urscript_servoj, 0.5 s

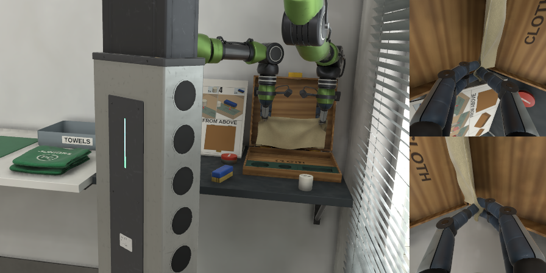R joints -15 22 60 -1 -85 -18, 638 -47 153, 50 32 -81, 68 43 59, 0, tips 0 -6 145, 12 4 147, -12 6 148. L joints -21 5 83 3 -91 54, 531 116 154, 50 32 -81, -68 -43 -59, 0, tips 0 6 146, 12 -5 147, -12 -5 147. Torso joints 833. Base. Camera -748 -755 429, 72 65 -23, 68 -74 3
servoj([-0.2634, 0.3826, 1.0483, -0.0164, -1.4908, -0.3074]) # right
rq_move(255) # right
set_thumb([0.000, -0.006, 0.145]) # right
set_index([0.012, 0.004, 0.147]) # right
set_middle([-0.012, 0.006, 0.148]) # right
servoj([-0.3644, 0.0885, 1.4535, 0.0488, -1.5811, 0.9368]) # left
rq_move(255) # left
set_thumb([0.000, 0.006, 0.146]) # left
set_index([0.012, -0.005, 0.147]) # left
set_middle([-0.012, -0.005, 0.147]) # left
set_torso([0.833])
set_base([0.000, 0.000, 0.0000])

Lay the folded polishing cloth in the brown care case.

servoj([-0.2445, 0.3946, 0.8219, 0.0075, -1.2138, -0.3320]) # right
set_thumb([0.000, 0.021, 0.129]) # right
set_index([0.012, -0.018, 0.135]) # right
set_middle([-0.012, -0.018, 0.135]) # right
servoj([-0.4122, 0.1029, 1.2338, -0.0069, -1.3393, 0.9882]) # left
set_thumb([0.000, -0.023, 0.128]) # left
set_index([0.012, 0.018, 0.135]) # left
set_middle([-0.012, 0.015, 0.135]) # left
set_base([0.000, 0.000, -0.0001])
